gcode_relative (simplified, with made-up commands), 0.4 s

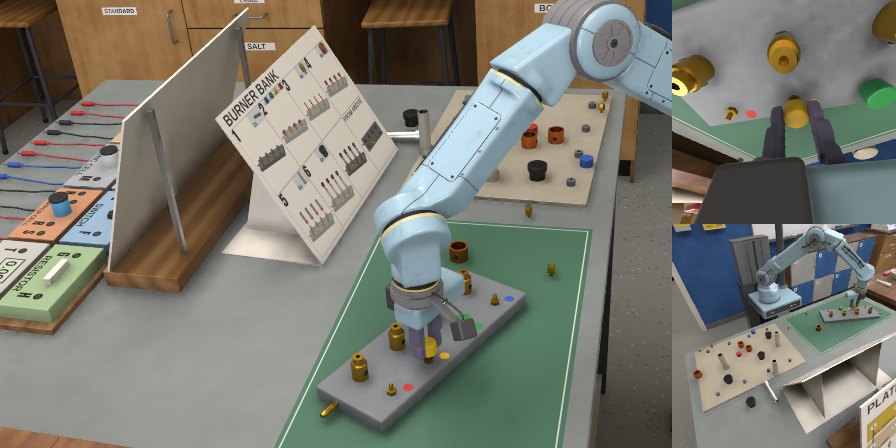R 528 373 55, 0 0 -100, -43 -90 0, 24. Base. Camera 261 1320 860, 31 -80 -52, -95 -30 -11

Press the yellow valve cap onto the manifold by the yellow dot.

G91 G1 X-0.4 Y-0.3 Z-5.6 A0.0 B0.0 C0.0 S14.6
